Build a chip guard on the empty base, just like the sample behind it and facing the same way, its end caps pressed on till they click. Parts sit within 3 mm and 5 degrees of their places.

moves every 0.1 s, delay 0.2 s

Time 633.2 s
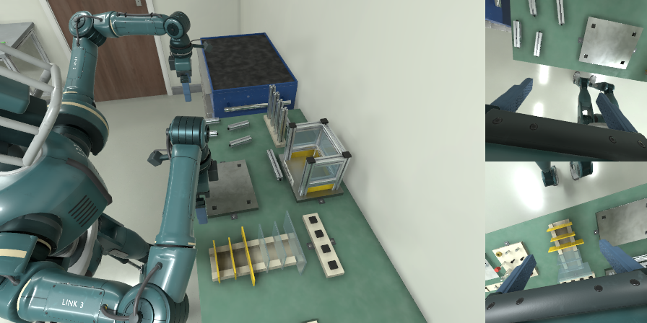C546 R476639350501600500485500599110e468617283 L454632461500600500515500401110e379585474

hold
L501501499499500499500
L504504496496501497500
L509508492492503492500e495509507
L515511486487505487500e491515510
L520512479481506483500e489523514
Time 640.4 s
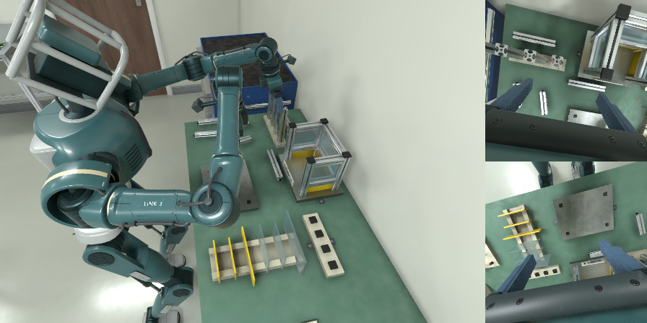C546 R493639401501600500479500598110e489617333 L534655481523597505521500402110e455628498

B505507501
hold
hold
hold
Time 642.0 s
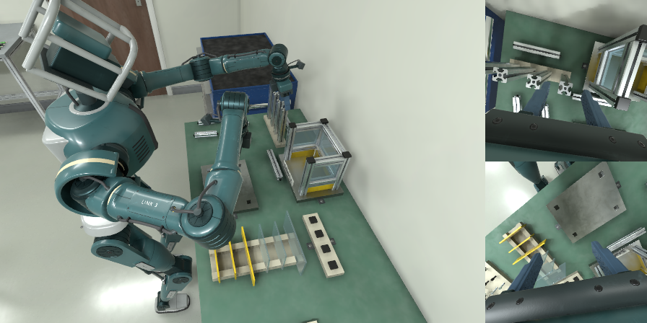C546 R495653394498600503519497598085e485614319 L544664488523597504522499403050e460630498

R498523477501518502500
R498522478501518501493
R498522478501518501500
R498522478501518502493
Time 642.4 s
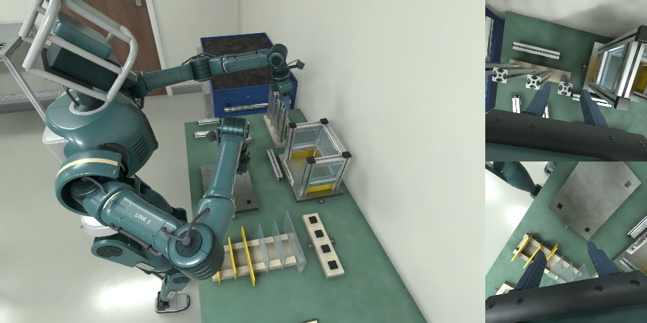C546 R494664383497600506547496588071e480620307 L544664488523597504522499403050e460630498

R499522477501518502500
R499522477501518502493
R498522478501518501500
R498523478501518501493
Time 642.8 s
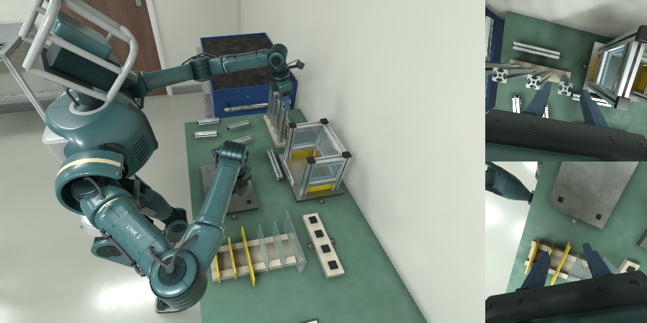C546 R493673373496600509569496572057e473626297 L544665488523597504522499403050e460630498

R498523477501518502500
R499522477501519502493
R499522478500518501500
R498521478500517501497
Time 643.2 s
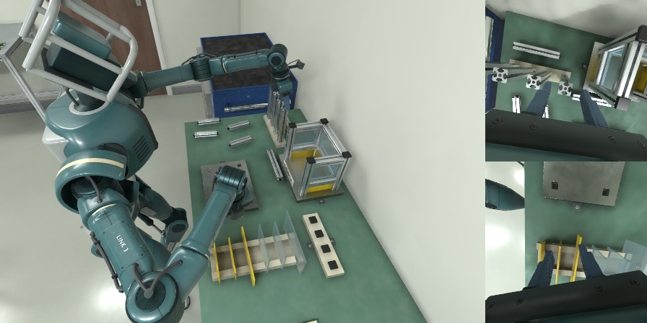C546 R493684363497599512587497550043e463630289 L544665488523597504522499403050e460630498

R498517482501515501500
R499513487501511501500
R500507493
R501502498500501500500
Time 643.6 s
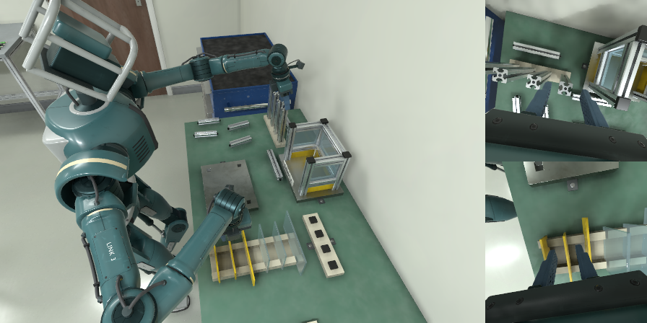C546 R492693354498599514597498526032e454632283 L544664488523597504522499403050e460630498

R500500500
hold
L500502500
L502511499
L503520499
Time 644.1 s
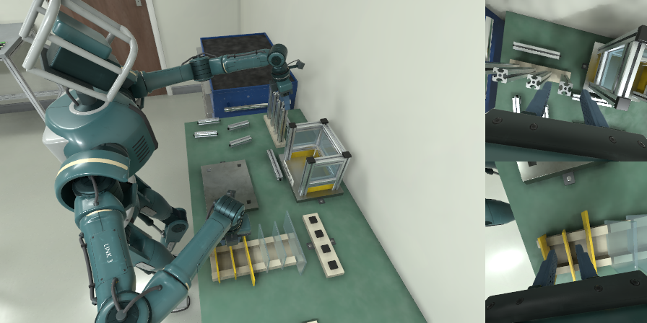C546 R492694353498599514598499521032e453633282 L544664488523597504522499403050e460630498

L502526500
L501528500
L500526500
L500520500
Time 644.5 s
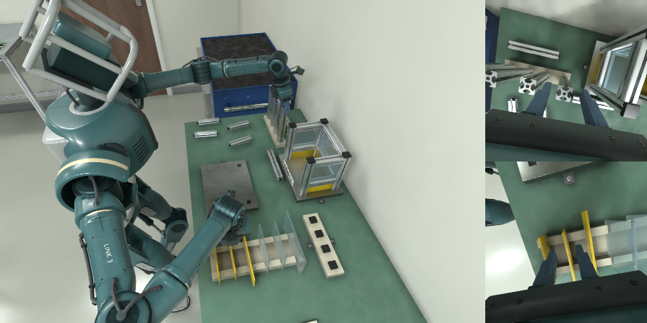C546 R492694353498599514598499521032e453633282 L544672488523597504522499403050e460634498

L500511500
hold
hold
L500500500499500500460
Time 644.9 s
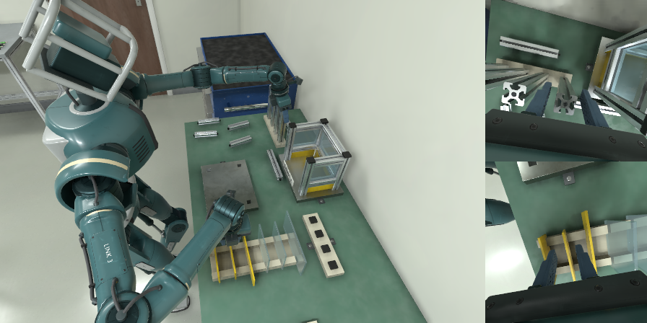C546 R492694353498599514598499521032e453633282 L544681488523597505523499403050e460639499

L500500500499500500460
L500500500500500500460
L500500500500500500464
hold
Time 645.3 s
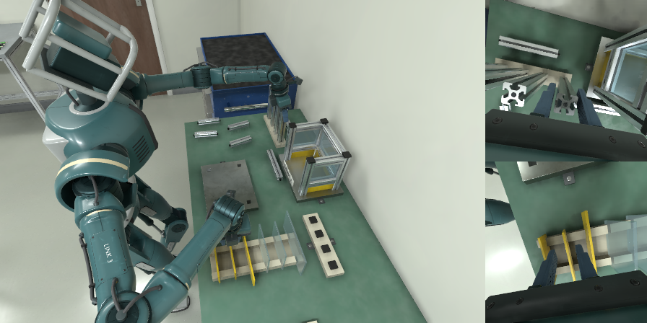C546 R492694353498599514598499521032e453633282 L544681488523597504523498403031e459639499

L500500499500500500500
hold
hold
hold
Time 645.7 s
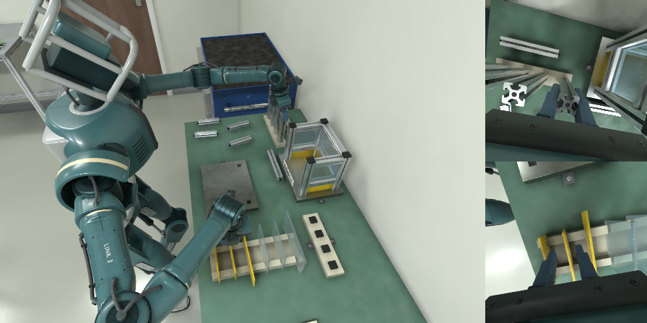C546 R492694353498599514598499521032e453633282 L544681488523597505523499403025e459639499

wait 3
L500500499
hold
hold
L500487499
L499475497
L495471487
L490477475
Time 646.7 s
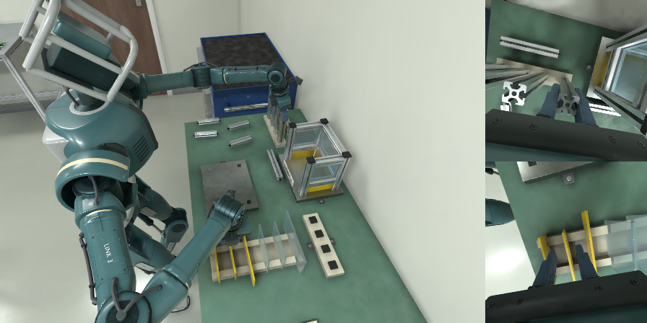C546 R492694353498599514598499521032e453633282 L544679488523597505523500403025e460638499

L486487463e502497498
L482495455e501500498
R500500500 L481499453
L481500453
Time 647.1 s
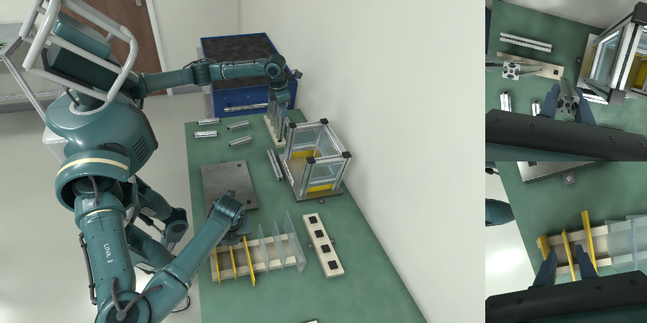C546 R492694353498599514598499521032e453632282 L541670478523597504523499403025e460635498

L482500452
L482500452
L482500452
L481501453
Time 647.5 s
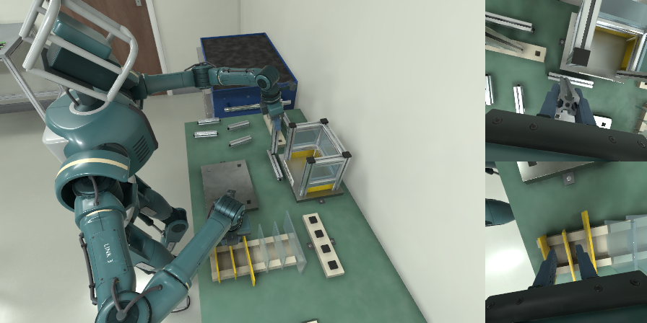C546 R492694353498599514598499521032e453633282 L533669456522597504523499403025e462637494

L481501452
L482501452
L482501452e507497473
L481502452e506489475
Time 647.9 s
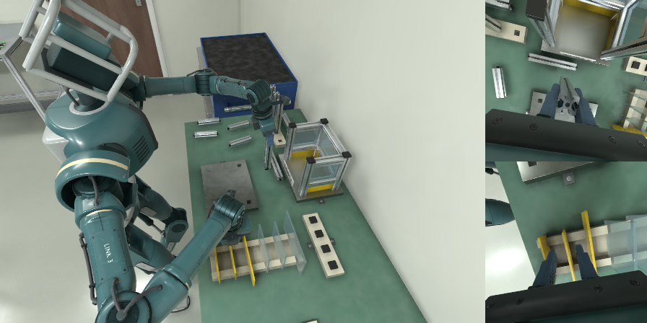C546 R492694353498599514598499521032e453633282 L525670435522597504523499403025e466638485

L481502453e505488474
L483502456
L488504466
L492506479
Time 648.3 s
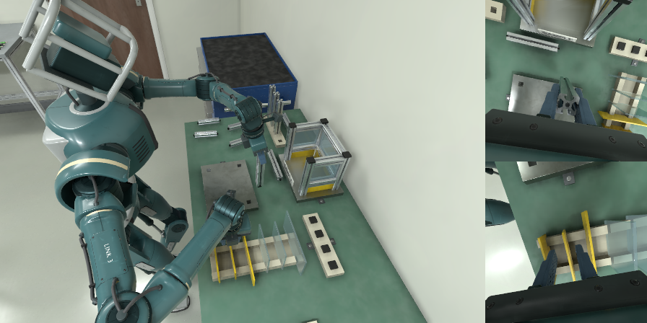C546 R492694353498599514598499521032e453632282 L517671414522597504523499403025e468635473

L496504491
L499501498
hold
hold
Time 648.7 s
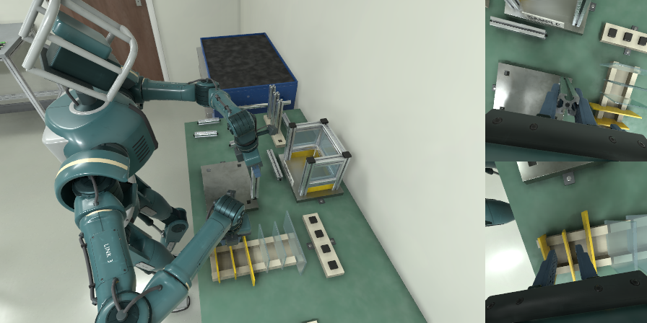C546 R492694353498599514598499521032e453632282 L513673403522598504523499403025e469636465

L499500500
L497501499
L496502499
L495502499
L495502499
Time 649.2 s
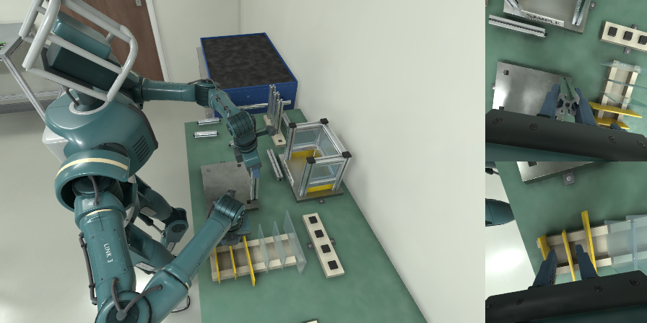C546 R492694353498599514598499521032e453632282 L513673403522598504522499403025e469636465

L495502499
L496502499
L496502499
L496502499
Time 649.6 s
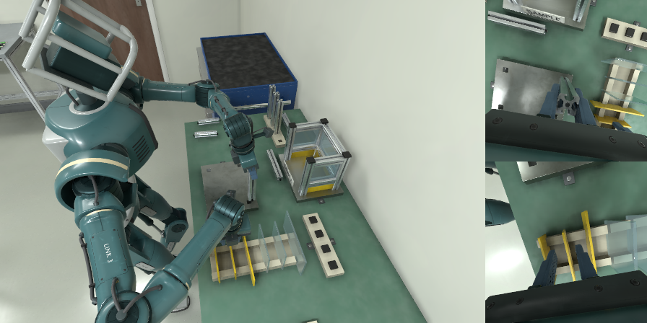C546 R492694353498599514598499521032e453632282 L510674402522598504523499403025e469637465

L496503499
L497504499
L498504499
L499504500
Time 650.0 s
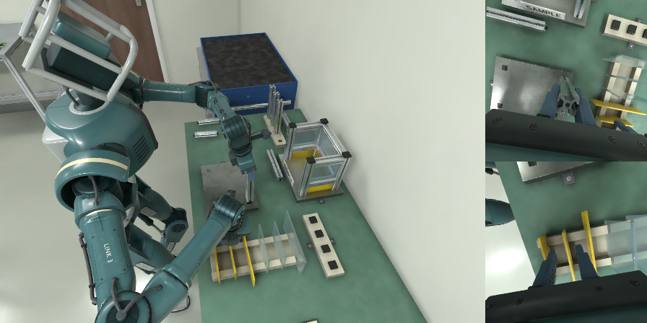C546 R492694353498599514598499521032e453632282 L509676402521598504522499403025e469638466

L500505500
L500505500
L500505499
L500505499
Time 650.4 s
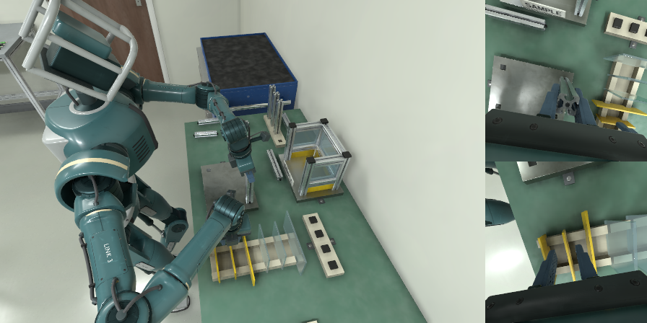C546 R492694353498599514598499521032e453632282 L509678402521598504523499403025e469640466

L500505500499500500500
L500503500
hold
L500500499
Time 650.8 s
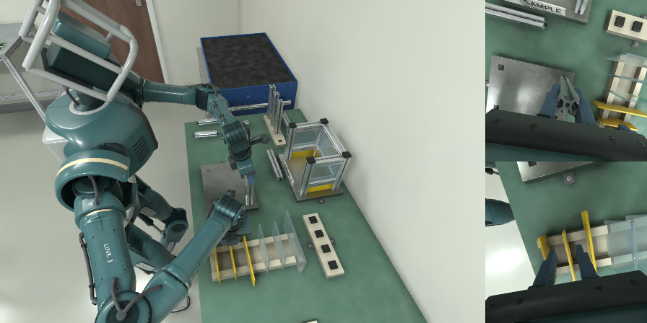C546 R492694353498599514598499521032e453632282 L509680402521598504523499403025e468641466

hold
hold
L500501499499500499518
hold
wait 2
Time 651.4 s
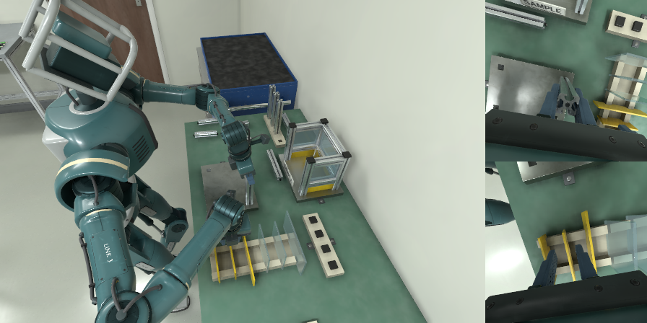C546 R492694353498599514598499521032e453632282 L508680402522597504523499403027e468641466

hold
hold
L500493500
L500481501e502487499
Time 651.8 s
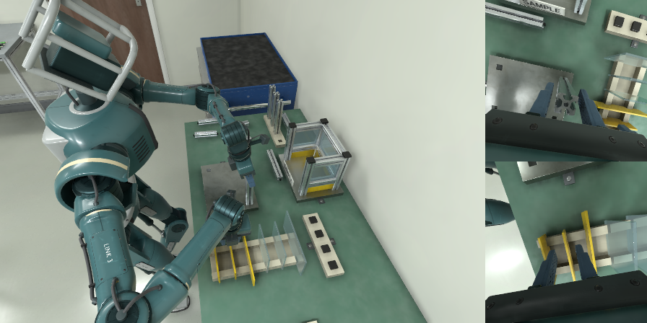C546 R492694353498599514598499521032e453632282 L508681401522597504523499403043e468641466

L500469502e503471501
Re500501500 L500459505501500501500e502459503
L504463516501500501504e499463512
Re501496500 L511479532e497482524
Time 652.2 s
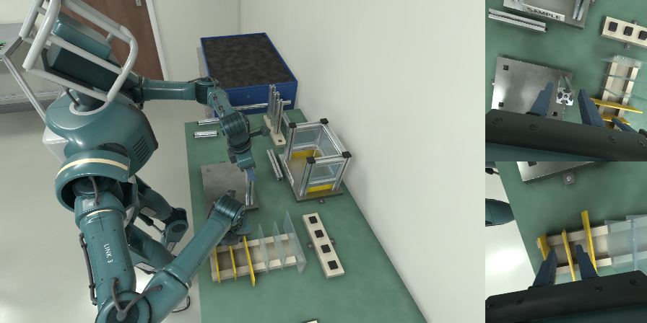C546 R492694353498599514598499521032e453633282 L509670402522597504523499403043e469635467

L516492544e495497534
L516498548e493501537
L516500548
L516500548
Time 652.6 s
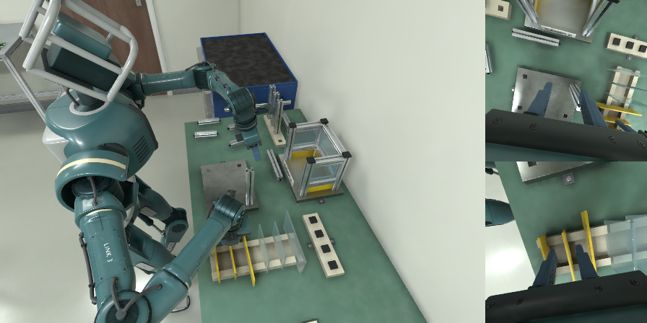C546 R492694353498599514598499521032e453632282 L514662417522598504523499403047e468625476

L517500548
L517500548
L516500548
L516499548
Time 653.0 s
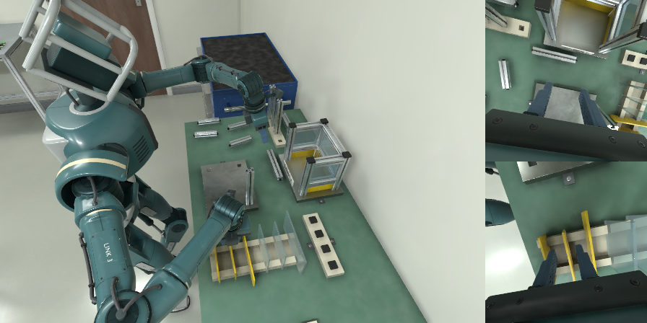C546 R492694353498599514598499521032e453632282 L520662439522597504522499403047e464627491

L516499548
L517500548
L517500548500500499505e491496516
Re500500500 L516500547
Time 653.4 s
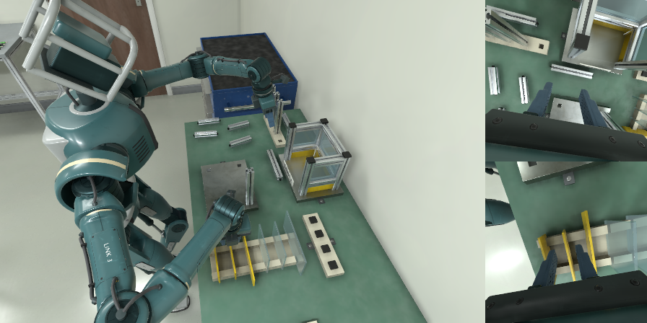C546 R492694353498599514598499521032e453632282 L527662460522597504522498403047e459628501

L516500547
L517500548501500500497
L517498547
L516499547500499500500
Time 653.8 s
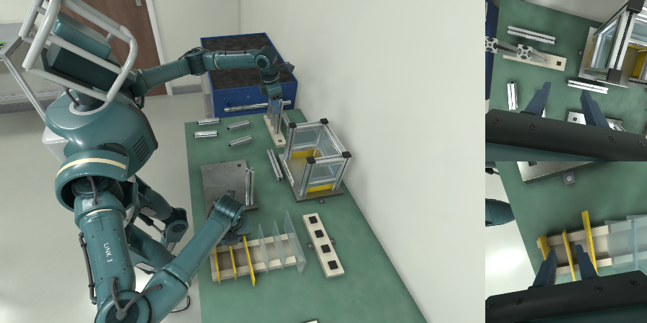C546 R492694353498599514598499521032e453632282 L534662482523597503522498403052e455627507

L513502540
L509506527
L506507514
L503504505501500500504
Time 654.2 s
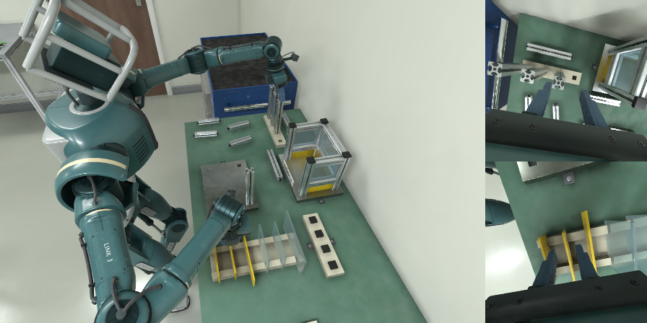C546 R492694353498599514598499521032e453632282 L540663501523597504523498403049e455626506

hold
hold
L500499500500500500497
hold
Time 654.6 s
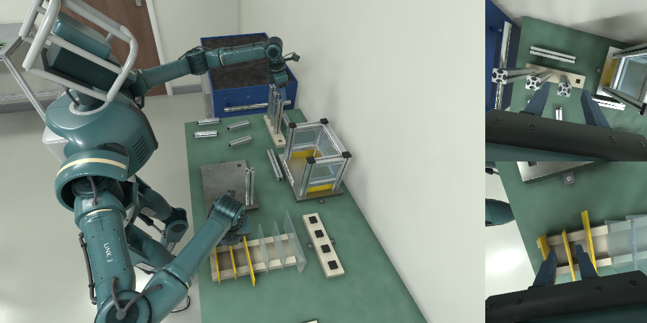C546 R492694353498599514598499521032e453632282 L541664503523597504523499403053e456627506

L500500499
hold
hold
hold
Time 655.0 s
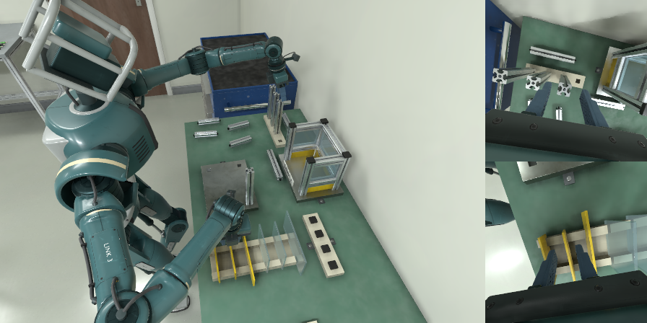C546 R492694353498599514598499521032e453632282 L541664503523597504523499403050e456626506

L500511500
L499522500e495508506
L500528500
L500529500
L500526500
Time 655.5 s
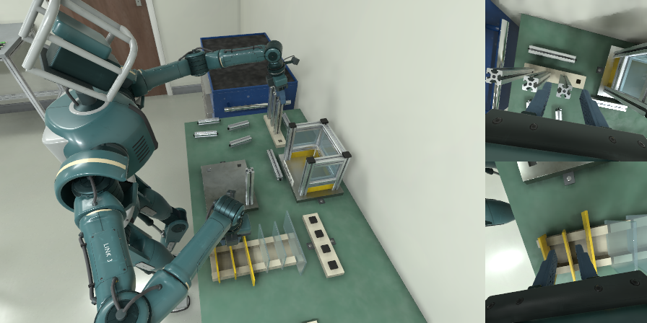C546 R492694353498599514598499521032e453632282 L541669503523597504523499403050e455628507

L500520500499500499500
L500511500
L500504500500500500500
hold
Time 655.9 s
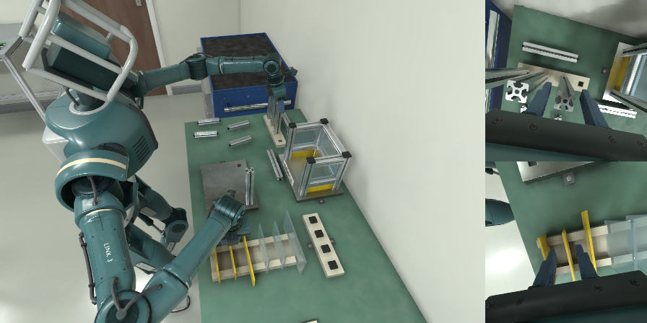C546 R492694353498599514598499521032e453632282 L541680503523597504523498403050e454634508

L500499500500500500460
L500499500500500500460
L500500500500500500460
L500500500500500500462
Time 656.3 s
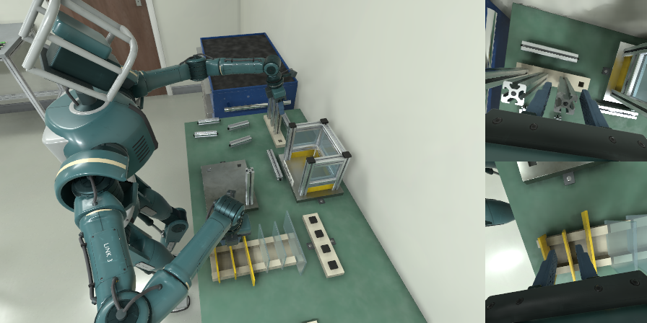C546 R492694353498599514598499521032e453632282 L541681503523597504523498403047e454634508

hold
hold
hold
hold
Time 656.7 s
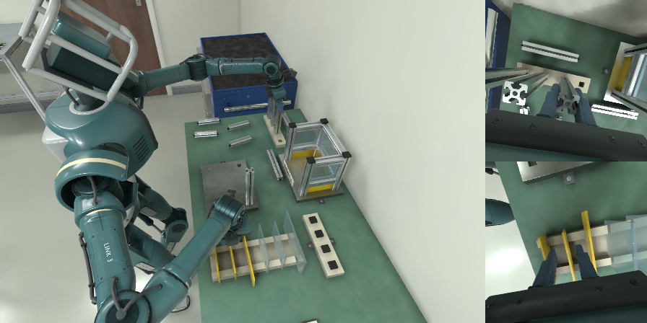C546 R492694353498599514598499521032e453632282 L541681503523597504523499403025e454634508

L500487499
L498474497500502500500
L491472484500506500500
L483479471500511500500
L478488462500515500500
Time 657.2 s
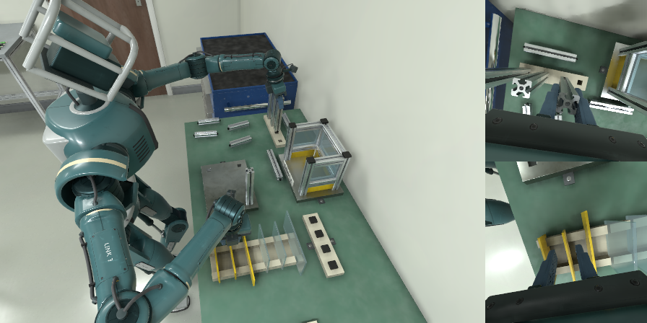C546 R492694353498599514598499521032e453632282 L540674502524597504521499402025e454632508

L475496457500518500500e491501511
L474500455500519500500
L473500454500518501500
L473501454499518501500
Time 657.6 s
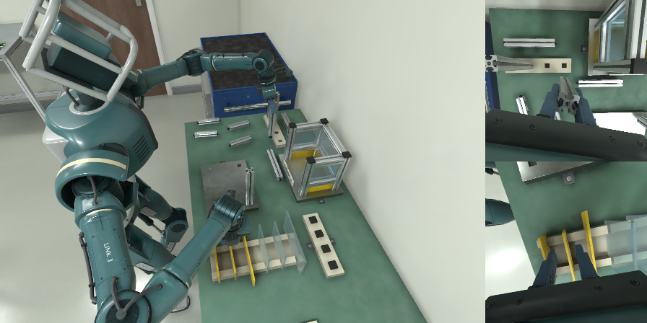C546 R492694353498599514598499521032e453632282 L531669484524597498497499400025e451631512

L473501454499518501500
L473501454500518501500
L474501454500519500500
L474501454500519500500e508500490
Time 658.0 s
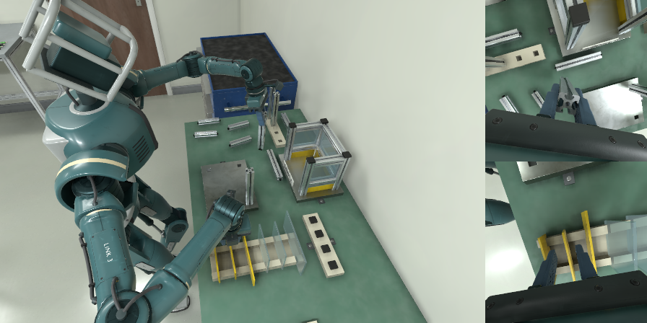C546 R492694353498599514598499521032e453632282 L519670463522597491470498405025e450633513

L473501454500518500500e508499490
L473500455500518500500
L474501455500518501500
L474500454500519501500
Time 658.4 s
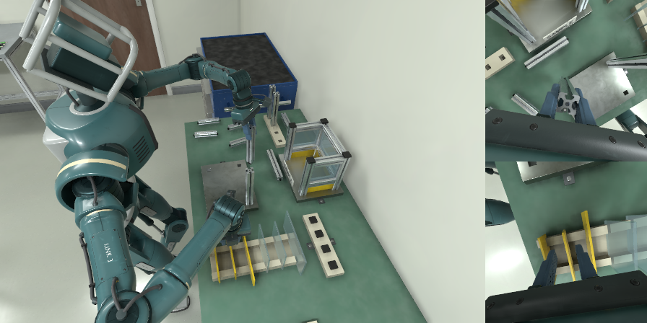C546 R492695353498599514598499521032e453632282 L508670443519597485444499417025e454634509

L473501455500519500500
L473501455500518500500
L473501455499518500500
L473501455499518500500
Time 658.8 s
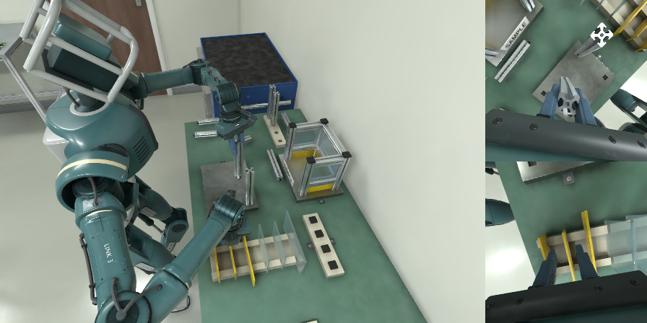C546 R492694353498599514598499521032e453632282 L496670422514597481423498436025e459635500

L473501455500518501500
L473500455500518501500
L475500458500517500500
L481502468500513500500
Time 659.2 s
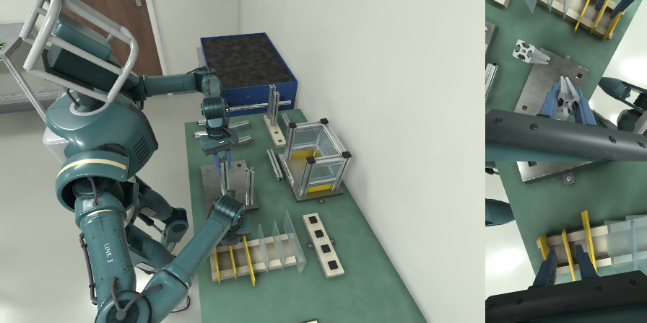C546 R492694353498599514598499521032e453632282 L485671402507597477408497460025e465635487

L487503479500509500500e503499482
L493502489e501499493
Le500499499
hold
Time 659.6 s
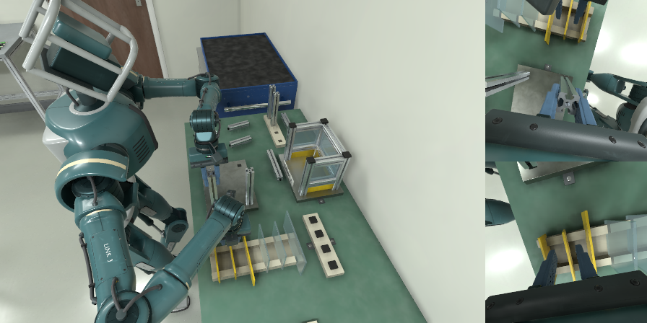C546 R492694353498599514598499521032e453632282 L477672389503597476403497477025e468635474

hold
L500500500500501500500
L500501502
L499502504500500500500
L499502505
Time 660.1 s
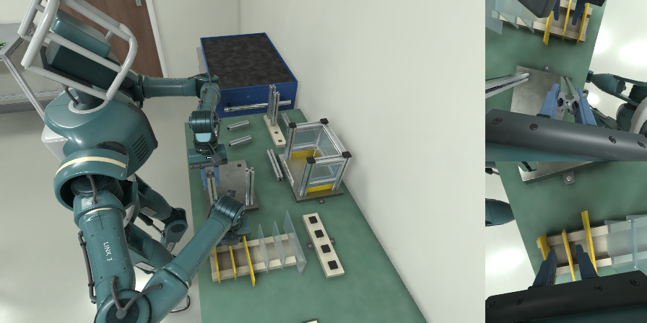C546 R492694353498599514598499521032e453631282 L477672389503597476403498477025e468635474

L499502504
L499502504
L499502505
L499502505
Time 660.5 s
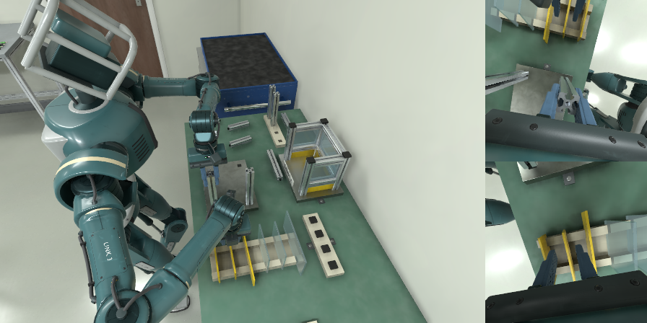C546 R492694353498599514598499521032e453631282 L477673390503597476403498477025e468636475

L499502504
L499503503
L499503503
L500504502
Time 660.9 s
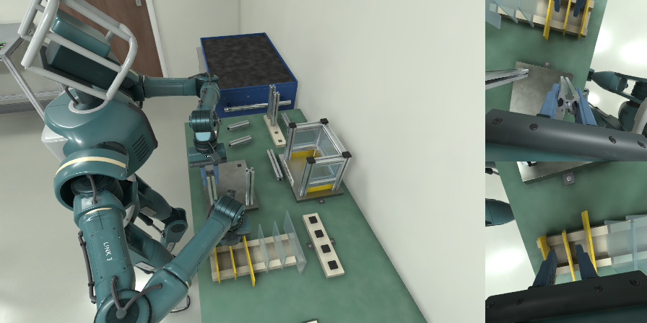C546 R492694353498599514598499521032e453631282 L476674392503597476403498477025e467637478

L500504501
L500505500
L500505500
L500505500
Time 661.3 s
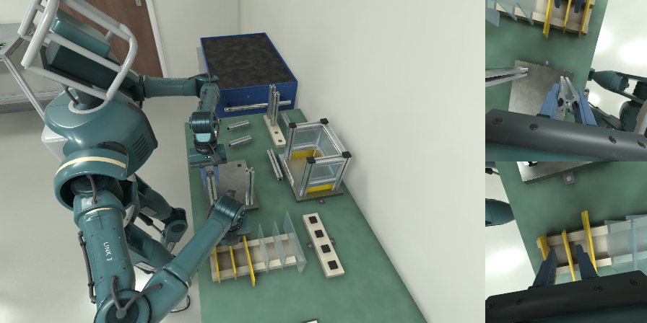C546 R492694353498599514598499521032e453631282 L476676393503597476403498477025e467638478

L500504500
L500504500
L500504500
hold
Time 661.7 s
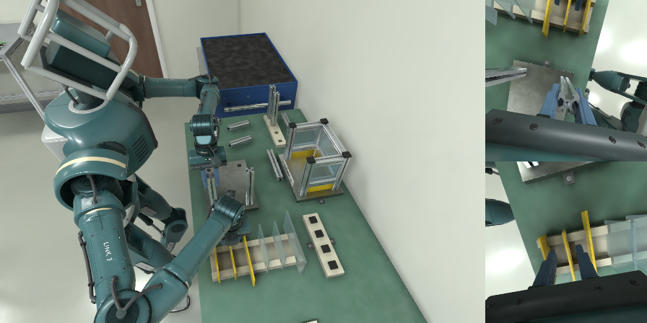C546 R492694353498599514598499521032e453631282 L476679393503597476403497477025e467639479

L500501500
hold
hold
L500500500
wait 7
R500508500 L500500500500500500518
R500515500
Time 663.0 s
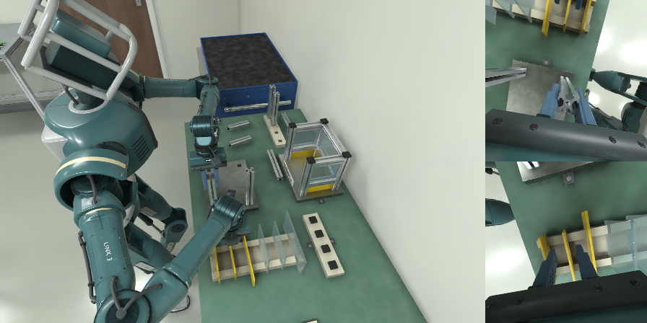C546 R492694353498599514598499521032e453631282 L476679393503597476403498477025e467640479

R499518500
R499518499
R499516499
R500512500
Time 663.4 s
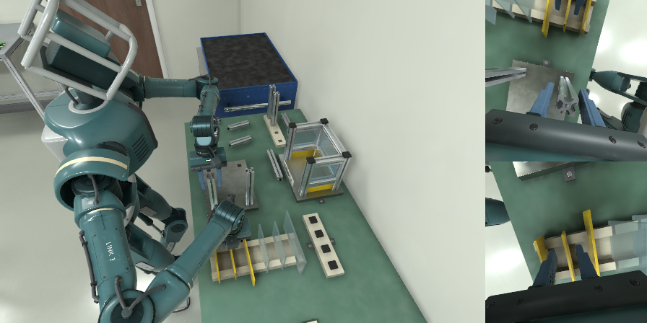C546 R492701353498599514598499521032e454632282 L476679393503597476403497477043e467640479

R500507500
hold
hold
R500500500500500500468
